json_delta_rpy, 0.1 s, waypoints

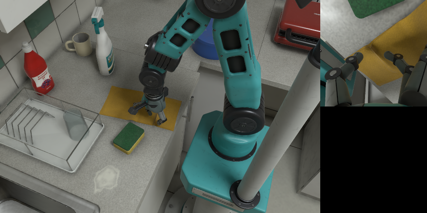R 288 43 38, 2 -4 -100, 89 -45 3, 34, tips 0 -25 122, 19 82 112, 0 23 123, -19 82 112. Camera 47 579 833, 24 -58 -78, -92 -39 0

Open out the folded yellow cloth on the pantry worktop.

{"arm": {"position": {"x": 0.2, "y": -0.4, "z": -0.7}, "rotation": {"roll": -0.8, "pitch": -1.2, "yaw": -15.1}, "thumb": {"thumb_x": 0.0, "thumb_y": -0.5, "thumb_z": -0.4}, "index": {"index_x": 0.0, "index_y": 3.5, "index_z": -3.4}, "middle": {"middle_x": 0.0, "middle_y": 0.1, "middle_z": -0.1}, "ring": {"ring_x": 0.0, "ring_y": 3.5, "ring_z": -3.4}}}
